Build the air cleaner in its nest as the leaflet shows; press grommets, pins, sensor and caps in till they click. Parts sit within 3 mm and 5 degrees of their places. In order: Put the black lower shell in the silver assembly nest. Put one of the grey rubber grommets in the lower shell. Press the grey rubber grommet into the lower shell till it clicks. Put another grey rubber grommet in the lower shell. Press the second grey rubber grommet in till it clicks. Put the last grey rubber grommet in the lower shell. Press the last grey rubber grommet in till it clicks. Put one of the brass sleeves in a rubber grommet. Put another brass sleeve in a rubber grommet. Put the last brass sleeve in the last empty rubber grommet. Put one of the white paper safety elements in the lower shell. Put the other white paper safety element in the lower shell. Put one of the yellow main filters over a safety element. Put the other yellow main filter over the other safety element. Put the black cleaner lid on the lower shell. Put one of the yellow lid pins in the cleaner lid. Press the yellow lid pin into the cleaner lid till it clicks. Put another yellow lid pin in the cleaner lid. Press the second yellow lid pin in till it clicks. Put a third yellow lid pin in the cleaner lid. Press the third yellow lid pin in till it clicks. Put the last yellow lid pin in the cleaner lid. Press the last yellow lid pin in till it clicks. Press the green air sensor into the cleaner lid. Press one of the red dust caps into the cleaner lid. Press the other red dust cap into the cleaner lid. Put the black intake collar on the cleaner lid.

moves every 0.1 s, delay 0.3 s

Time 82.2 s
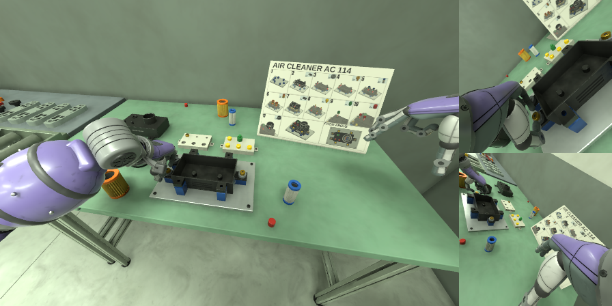C542 R590555310500600500457500590096t515488623i523606624m506606625r490541566e628530224 L455591331486599507476503403013t517473606i517433608m506457574r490459565e396564262 E500541

L472488489500512500500
L480497492500509499500
L490505497500506499500
L496506499
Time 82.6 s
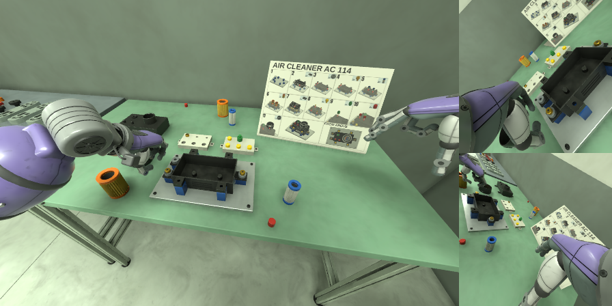C542 R590555310500600500457500590096t515488623i523606624m506606625r490541566e628530224 L446582328487599509461503408013t517473606i517433608m506457574r490459565e387556252 E500541

hold
hold
hold
B500501498
